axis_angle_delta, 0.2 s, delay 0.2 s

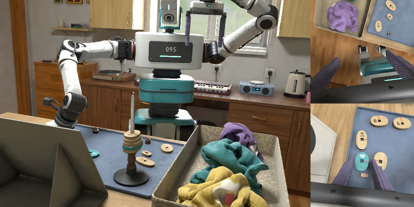R 492 -497 47, -25 -51 -82, -90 43 0, 45. L 281 120 454, 0 0 -100, 0 -100 0, 128. Base. Camera 1514 -179 514, -96 8 -25, 7 100 4

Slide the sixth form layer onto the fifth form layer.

right position: 0.0 -0.3 -1.0; rotation: -0.10 -0.96 0.26 0.2
left position: 0.0 0.0 0.0; rotation: -0.31 -0.65 0.70 0.1
base: 0.0 0.0 0.0
